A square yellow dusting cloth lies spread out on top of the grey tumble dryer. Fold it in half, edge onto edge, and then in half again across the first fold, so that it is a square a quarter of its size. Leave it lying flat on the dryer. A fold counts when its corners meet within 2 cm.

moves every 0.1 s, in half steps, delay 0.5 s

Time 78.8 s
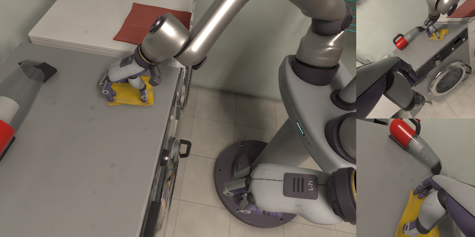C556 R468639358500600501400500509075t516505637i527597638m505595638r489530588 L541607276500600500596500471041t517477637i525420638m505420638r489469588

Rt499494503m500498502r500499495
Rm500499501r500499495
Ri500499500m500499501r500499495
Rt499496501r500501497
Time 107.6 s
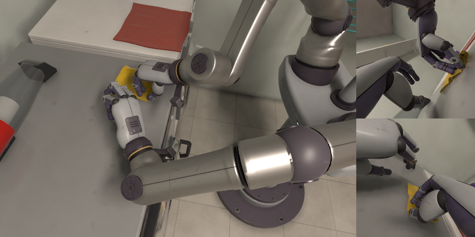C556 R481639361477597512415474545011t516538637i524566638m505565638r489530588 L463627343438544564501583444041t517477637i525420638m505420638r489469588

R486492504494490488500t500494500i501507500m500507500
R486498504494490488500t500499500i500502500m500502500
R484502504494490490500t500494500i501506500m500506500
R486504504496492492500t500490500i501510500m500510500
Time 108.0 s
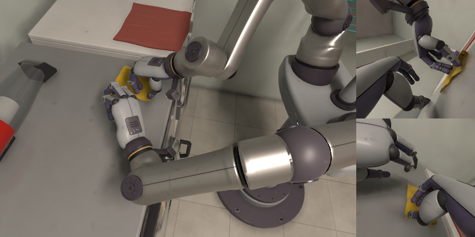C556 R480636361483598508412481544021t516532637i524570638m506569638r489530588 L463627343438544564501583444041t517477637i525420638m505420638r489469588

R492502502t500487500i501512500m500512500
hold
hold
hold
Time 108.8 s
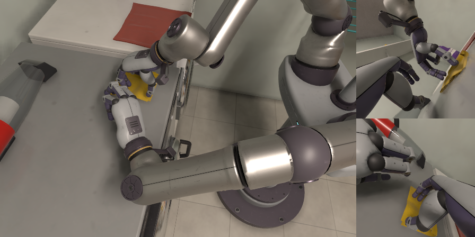C556 R476635362495600502406494535056t516515637i526587638m505587638r489530588 L463627343438544564501583444041t517477637i525420638m505420638r489469588

R508500498500510500500t500503500r500500501
R508502496500510500500i500495500m500495500
R504502498t500503500m500497500r500499500
R502504500500502498500t500505499i500496499m500497499r500499498
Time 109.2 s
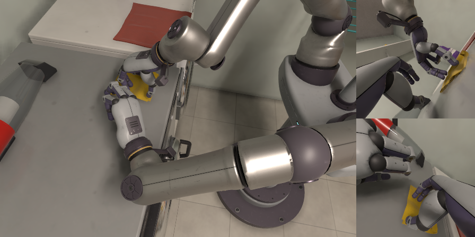C556 R477636362496600502408495538048t517520636i526585638m505585638r489531588 L463627343438544564501583444041t517477637i525420638m505420638r489469588

R500508500t500500501i500499500m500499500r500500499
R500512500500500498500t500503500i500498500m500498500
R500514500t501509498i500495499m500494499r500499496
R500514500t499500500i500501500m500501500r500500501
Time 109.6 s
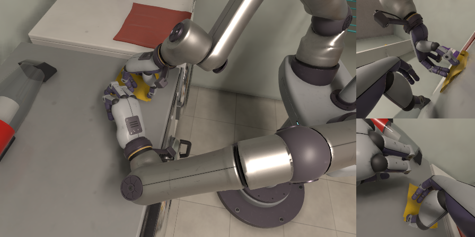C556 R478636362495600502410495544039t517523636i525579638m505579638r489531589 L463627343438544564501583444041t517477637i525420638m506420638r489469588

R500512500t499497501
R500510500m500503501
R500508500
Rt500497500i500503500
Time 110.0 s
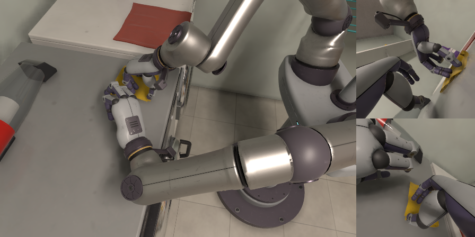C556 R478638362497600502410496544031t517528636i525575638m506575637r489530587 L463627343438544564501583444041t517477637i525420638m505420638r489469588

Rm500501500
hold
Rt500500501i500500501m500499501
R498508502t501504500m500498500r500500499
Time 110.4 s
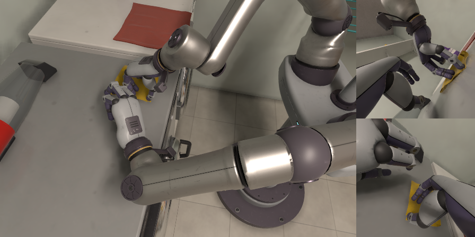C556 R478639362496600502411496544033t516527637i525576638m506577638r489530588 L463627343438544564501583444041t517477637i525420638m505420638r489469588

R496508504t502515497i500494499m500493498r500499496
R494508504t503529490i499486496m500485494r500498495
R494506504t503534486i499483494m500482492r500499495
R494500502t503525489i499485495m500486494r500499495
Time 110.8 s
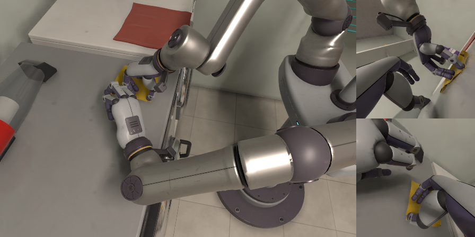C556 R478639362497600502411496544033t516527636i525576637m505577637r489530588 L463627343438544564501583444041t517477637i525420638m505420638r489469588

R494492502t502517493m500491497r500499496
R496482502t501508497i499492498m500496499r500499499
R498474502t499492503i500500501m500505503r500501505
R500474500t498480505i501507502m500512504r500502508
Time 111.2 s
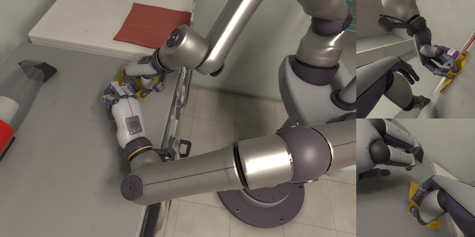C556 R477640362497600502410496544000t518549630i524566635m505563633r489529583 L463627343438544564501583444041t517477637i525420638m506420638r489469588

R500478500t498478505i501508502m500513504r500502506
R500486500m500508502
Rt499494501i500502500r500501501
Rt500499500
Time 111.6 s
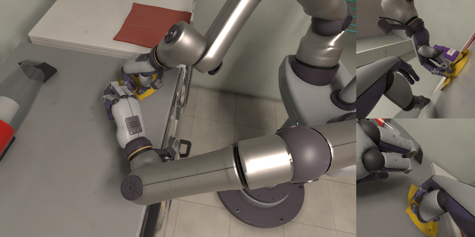C556 R476636363497600502410496544000t519549632i524567636m506563634r489528582 L463627343438544564501583444041t517477637i525420638m506420638r489469588

hold
R500500498500502502500
R506502494506510512500 L494500492
R510506488512518522500 L488500484
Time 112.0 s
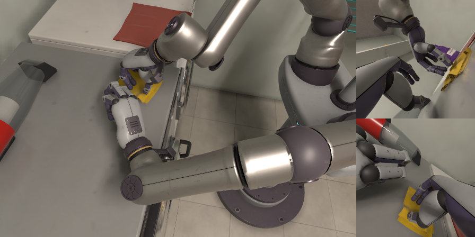C556 R476633363497600502410496544031t516528637i525575638m506575638r489530588 L463627343438544564501583444041t517477637i525420638m506420638r489469588

R510510484516522524500 L486500482
R506514486516522522500 L486500482
R504516490512522516500 L486500482
R502516498506518508500 L488502484
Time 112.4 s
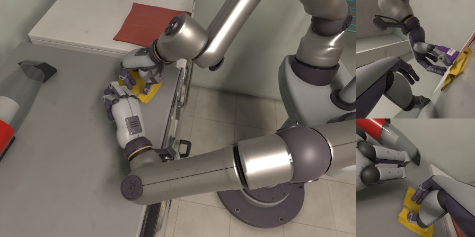C556 R477633363493600504412492547031t517528636i525575638m505575638r489531588 L462627342438544564501583444041t517477637i525420638m505420638r489469588

R502516500502510502500 L492500490
R500514500500504498500
R498512502492500490500
R496510504484500480500
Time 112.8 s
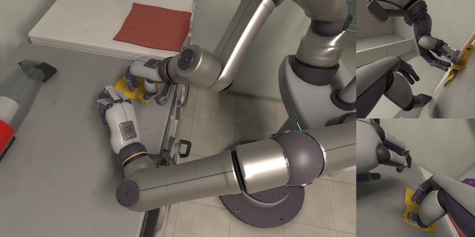C556 R478636360479597516424474559031t517528636i525575638m506575638r489531588 L459627338438544565501583444041t517477637i525420638m505420638r489469588

R494512506478500474500t500499501
R494512506480500476500t500498501
R496510504488500486500
Rt500497501
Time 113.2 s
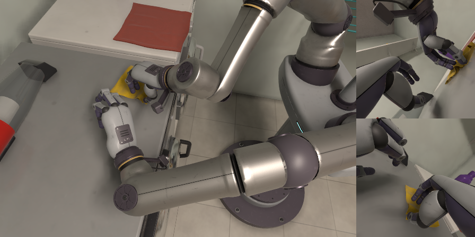C556 R478638360482597516426476563029t516529636i525575638m505575638r489531588 L458627336438544564501583444041t517477637i525420638m506420638r489469588

R502508500498498498500
hold
hold
R500508502t500501500i500498500m500497500
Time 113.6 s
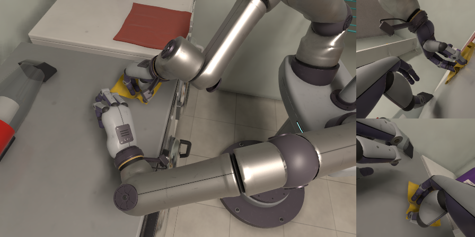C556 R477639361497600503424495565029t516529637i525574638m505575638r489531588 L458627337438544564501583444041t517477637i525420638m505420638r489469588

R496508504t501507498m500497499r500500499
R496508504t502521494i499491498m500491497r500499496
R496508504t503533487i499485495m500485493r500498495
R496502504t504532486i499483494m500484493r500499495
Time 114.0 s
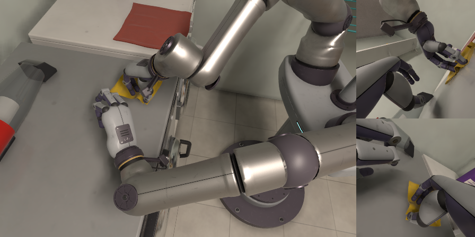C556 R477639361497600502424496565030t516529637i525575638m505575638r489531588 L458627337438544564501583444041t517477637i525420638m506420638r489469588

R496496506t502519491i499488496r500499495
R496486506t501513495i499491497m500494498r500499495
R496476504t501509497i499492498m500496499r500499496
R498468500t500502499i500496499m500499500r500500501
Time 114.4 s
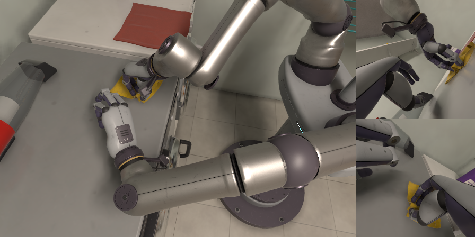C556 R476640361497600502424496565003t518547632i524567636m506566635r489530585 L458627337438544564501583444041t517477637i525420638m505420638r489469588

R498468500t499490503i500502501m500505502r500501506
R498482500t499482504i501507501m500510503r500502509
R500494500t499482504i501508502m500510503r500502507
Rt499489502
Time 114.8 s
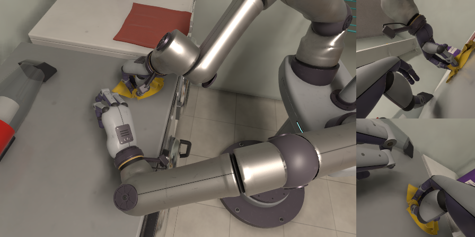C556 R476638362497600502424497564001t518548632i524567636m506564634r489529579 L458627337438544564501583444041t517477637i525420638m505420638r489469588

R500500500i500502500m500502500
R500500498502500502500
R500500490506494512500t500498500i500502500m500502500
R502502480510484520500i500502500
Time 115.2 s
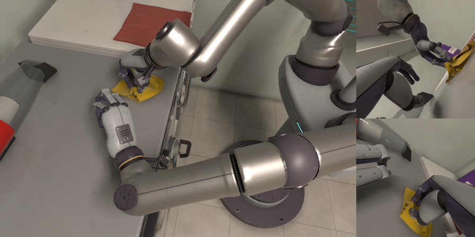C556 R475633362497600502424497564025t517532636i524573638m506573638r489530587 L458627337438544564501583444041t517477637i525420638m505420638r489469588

R504506476510478524500
R504512476506478524500
R502520482502480516500
R500522488500484508500
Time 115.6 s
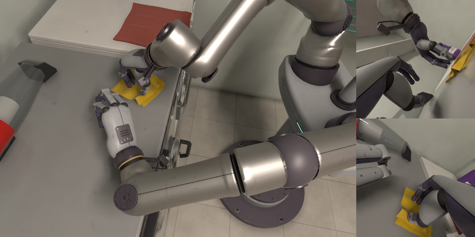C556 R475633362494600504423493563032t516528637i525575638m506575638r489531588 L458627337438544564501583444041t517477637i525420638m506420638r489469588

R498520496498490504500
R500518500498496500500
R498514502494500490500
R496510502488500480500
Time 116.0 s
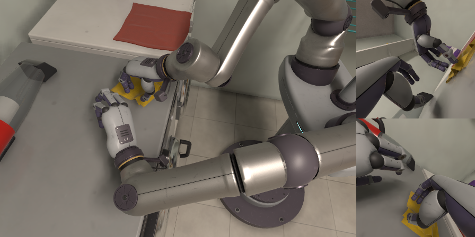C556 R475635357477597507416477549034t516526637i525577638m505577638r489531588 L458627337438544564501583444041t517477637i525420638m506420638r489469588

R494510504488500476500
R496510502490500480500
R498508500494500488500t500498501
hold
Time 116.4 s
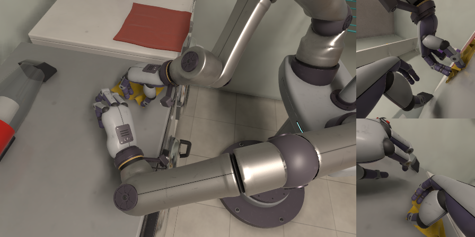C556 R475638356478597504414479546033t516527637i525577638m506577638r489531588 L458627337438544564501583444041t517477637i525420638m505420638r489469588

Rt500498500
hold
Rt500502500i500497500m500498500
R498508500t501506499
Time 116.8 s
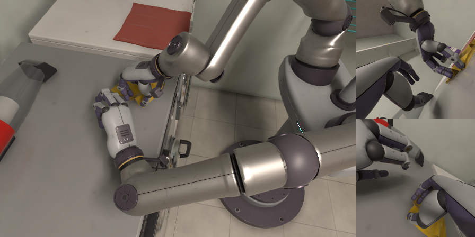C556 R475639356492600497412494547034t516527637i525577638m506577638r489531588 L458627337438544564501583444041t517477637i525420638m506420638r489469588

R496508502t501516497i499493499m500494498r500499496
R496506504t502527491i499487496m500487495r500498495
R496506502t504534486i499482494m500483493r500499495
R496504502t503526488i499485495m500486495r500499495
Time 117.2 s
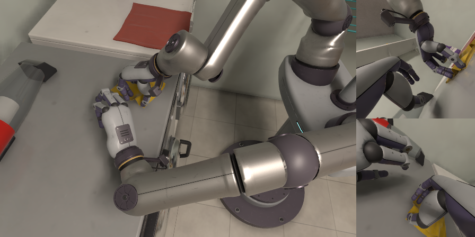C556 R475639356492600497412494547034t516526637i525577638m505577638r489531588 L458627337438544564501583444041t517477637i525420638m506420638r489469588

R494502504t502516492i499489496m500490496r500499495
R494500504t502517492i499487496m500490497r500499495
R494498504i499486495m500490496r500499495
R498490502t501516493i499486496m500491497r500499495
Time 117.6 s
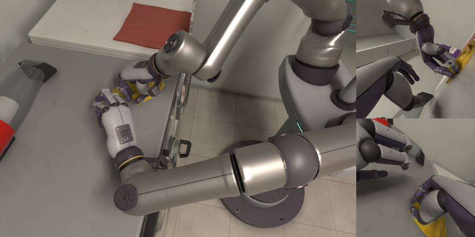C556 R474640357492600497412494547000t518551630i524564635m505564633r489529583 L458627337438544564501583444041t517477637i525420638m505420638r489469588

R500484500t501514494i499487496m500492497r500500496
R500476498t500507498i499491497m500496499r500500501
R500472500t498493503i500498499m500502501r500502509
R500470500t498479505i501507501m500511503r500503514
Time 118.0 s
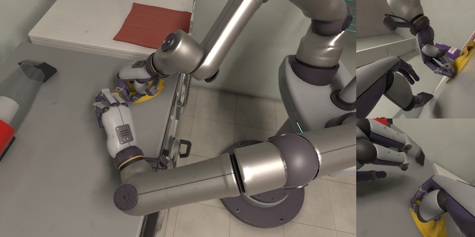C556 R472640358492600497412495547000t519553630i524565636m505561634r489528577 L458627337438544564501583444041t517477637i525420638m505420638r489469588

R500472500t497477505i501509501m500512503
R500482500
Rt500494501i500503500
Rt500499500
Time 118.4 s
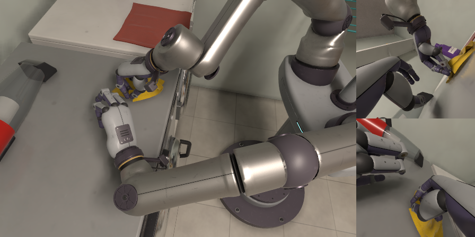C556 R472636358492600497412495547000t519552632i524565637m506561635r489528575 L458627337438544564501583444041t517477637i525420638m505420638r489469588

hold
R502500500500502498500t500501500
R516498504500506486500
R534498506500510474500
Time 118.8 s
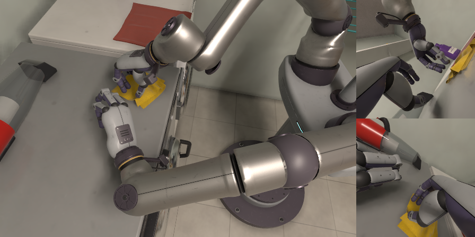C556 R472631358492600497412495547027t516530637i524573638m505573638r489531588 L458627337438544564501583444041t517477637i525420638m505420638r489469588

R544502506494512472500
R546508504490512476500
R534516504492510484500
R522524502496506490500
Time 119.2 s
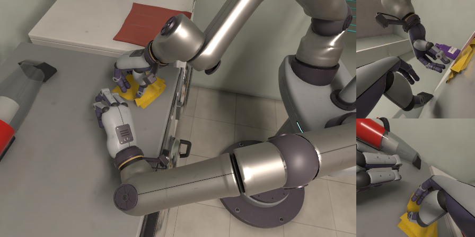C556 R474631358496600497413498549027t516530637i524573638m506573638r489531588 L458627337438544564501583444041t517477637i525420638m505420638r489469588

R510526502498504496500
R502522500
R500520500
R500514500
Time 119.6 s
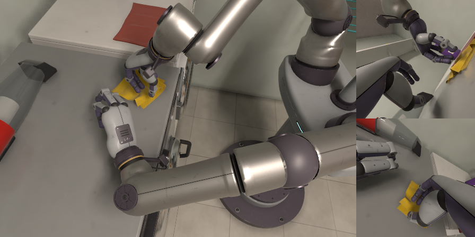C556 R483633359512599491418515556027t516530637i524573638m505573638r489531588 L458627337438544564501583444041t517477637i525420638m506420638r489469588

R500496500
R498480500
R490470492
R482472482
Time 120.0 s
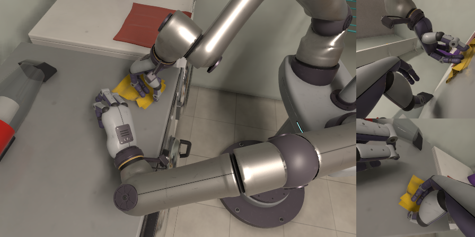C556 R485638359514599490420517557027t516530637i524573638m506573638r489531588 L458627337438544564501583444041t517477637i525420638m505420638r489469588

R480488478
R480502480
R486512488
R494518494
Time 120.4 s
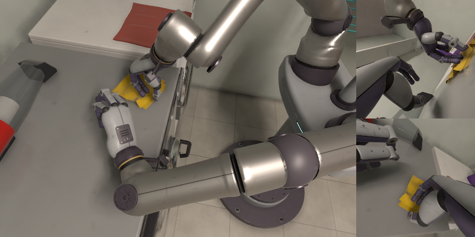C556 R484634358514599490420517557027t516530637i524573638m506573638r489531588 L458627337438544564501583444041t517477637i525420638m505420638r489469588

R500520498
R500520500
R500516502
R500512500
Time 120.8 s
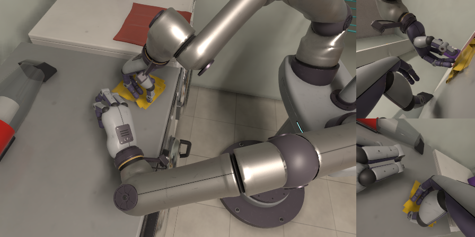C556 R480633355514599490420517557027t516530637i524573638m505573638r489531588 L458627337438544564501583444041t517477637i525420638m505420638r489469588

R500496500
R500482500
R502468498506500508500
R504462498510500514500
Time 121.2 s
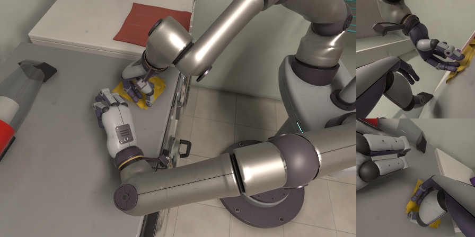C556 R480638354514599490420517557027t516530637i524573638m506573638r489531588 L458627337438544564501583444041t517477637i525420638m506420638r489469588

R504474498508500510500
hold
hold
hold
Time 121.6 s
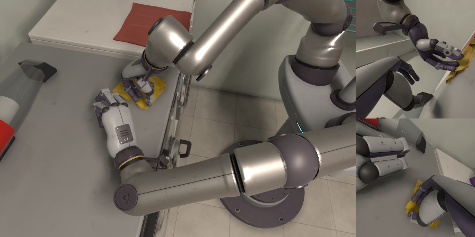C556 R480635354512599492419514557027t516530637i524573638m505573638r489531588 L458627337438544564501583444041t517477637i525420638m506420638r489469588

R492506524502498504500t500497500i500503500m500503500
R484510548504496506500
R479510560506496508500t500492500i501507500m500507500
R481510556506496510500t500497500i500502500m500502500
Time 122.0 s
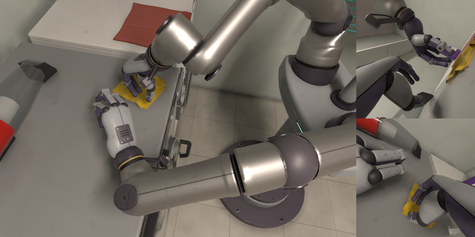C556 R480631354507600495419509558027t516530637i524573638m505573638r489531588 L458627337438544564501583444041t517477637i525420638m505420638r489469588

R486512548506496510500t500494500i501506500m500506500
R492516530504498506500t500494500i501506500m500506500
R496520516
R498522506
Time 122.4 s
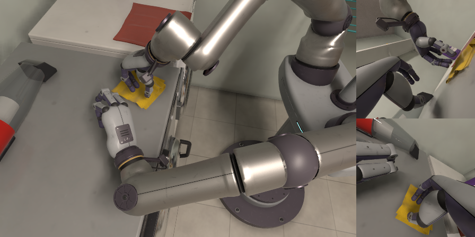C556 R478633361504600497418505556032t516528637i525576638m506576638r489531588 L458627337438544564501583444041t517477637i525420638m505420638r489469588

R500522500 L506498490
R500518500 L514496480
R506510496500496500500 L524494470
R514508494500488500500 L532494468
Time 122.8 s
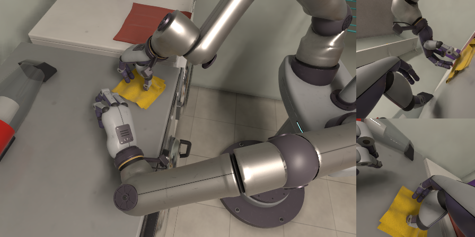C556 R475636370499600501416498555049t516519637i525584638m505584638r489531588 L458627337438544564501583444041t517477637i525420638m505420638r489469588

R522508488500482500500 L538496470
R528508486500476500500t500498500 L544498478
R534508482500472500500t500497500 L548500486
R536508480500472500500t500496500 L548500494
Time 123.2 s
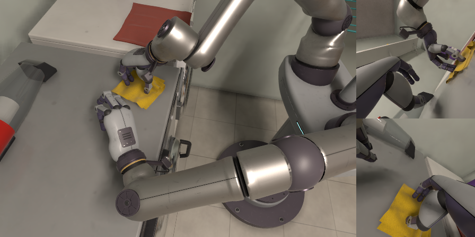C556 R475639370499600501416498554049t516519637i526585638m505585638r489531588 L461627333438544564501583444041t517477637i525420638m505420638r489469588

R536506480500472500500 L544504504
R534506484500474500500t500495501m500499500 L538506510
R530508486500478498500 L530506512
R520508490500484498500t501496501 L520506510
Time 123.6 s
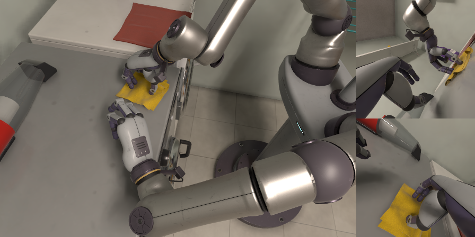C556 R479639367498600501409498542048t516521636i526585638m505585638r489531588 L469626328437544564501583444041t517477637i525420638m506420638r489469588

R512508494
hold
hold
R502508500
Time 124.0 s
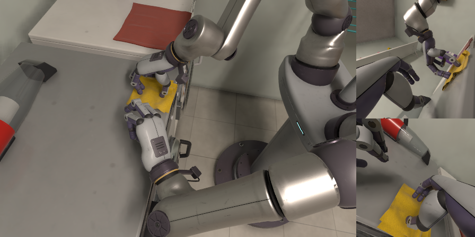C556 R487639363498600501402498521050t516519637i526585638m505585638r489531588 L479627330437544564501583444041t517477637i525420638m506420638r489469588

hold
R504508500
R506506498
R506496498m500500499
